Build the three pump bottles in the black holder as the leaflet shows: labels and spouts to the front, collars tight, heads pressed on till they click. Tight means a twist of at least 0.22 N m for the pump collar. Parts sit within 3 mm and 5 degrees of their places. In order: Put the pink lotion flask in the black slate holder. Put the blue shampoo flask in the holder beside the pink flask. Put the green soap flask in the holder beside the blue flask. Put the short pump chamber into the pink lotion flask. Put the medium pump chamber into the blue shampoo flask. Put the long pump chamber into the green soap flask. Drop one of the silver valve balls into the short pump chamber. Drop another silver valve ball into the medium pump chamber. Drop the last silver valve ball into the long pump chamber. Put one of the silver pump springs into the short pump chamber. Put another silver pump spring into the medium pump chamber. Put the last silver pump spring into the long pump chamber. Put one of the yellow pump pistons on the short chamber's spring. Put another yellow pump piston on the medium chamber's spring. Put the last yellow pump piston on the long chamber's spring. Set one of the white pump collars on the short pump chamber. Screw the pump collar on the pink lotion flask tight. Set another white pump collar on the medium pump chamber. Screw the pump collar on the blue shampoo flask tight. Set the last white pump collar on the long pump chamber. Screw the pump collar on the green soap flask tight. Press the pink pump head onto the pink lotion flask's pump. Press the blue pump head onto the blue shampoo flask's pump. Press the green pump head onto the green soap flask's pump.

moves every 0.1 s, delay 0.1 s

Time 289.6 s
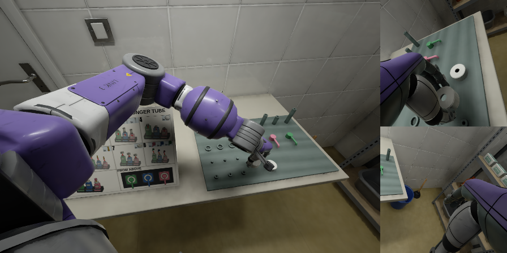C546 R636538242500600500561500580096t515488623i521606624m504606625r487607622e609530162 L560621323500600500417500444036t515479624i524428625m506428625r490457556e474545332 E537546

B463536499
B466534499
B467533500
B470531500
B473527500
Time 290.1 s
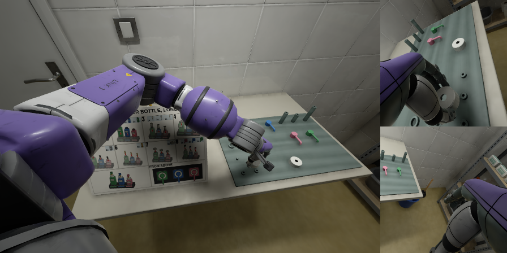C546 R636538242500600500561500580096t515488623i521606624m504606625r487607622e609530162 L559621323500600500417500444036t515479624i524428625m506428625r490457556e474545332 E537546

B477523499
B481519499
B485515500
B489510500
B493506500
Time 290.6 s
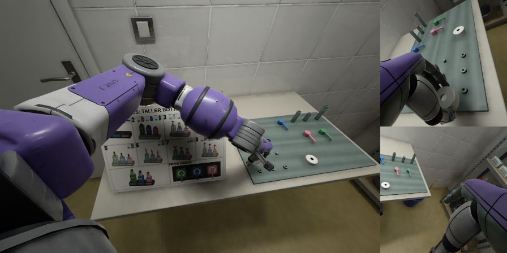C546 R636538242500600500561500580096t515488623i521606624m504606625r487607622e607530162 L560621322500600500417500444036t515479624i524428625m506428625r490457556e473545331 E537546

hold
hold
hold
hold
hold
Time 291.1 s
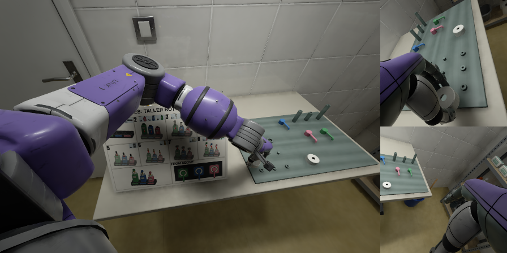C546 R636538242500600500561500580096t515488623i521606624m504606625r487607622e606530161 L559621322500600500417500444036t515479624i524428625m506428625r490457556e471545331 E537546

hold
hold
L496484505500497500500
L490467510500494500500
L485456515500490500500
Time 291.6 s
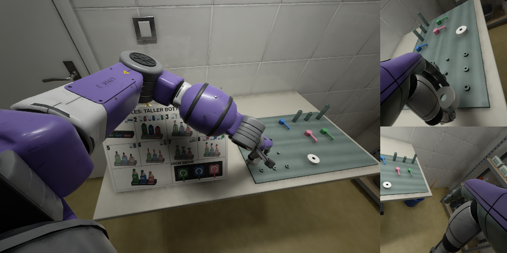C546 R636538242500600500560500580096t515488623i521606624m504606625r487607622e606530161 L558616324500600500419500442036t515479624i524428625m506428625r490457556e470544331 E537546

L482454518500488500500e481472504
L481452519500488500500e480470503
L480451518499488501500e480472501
L480450518499487501500e482475499
L480450518500487501500e482475498
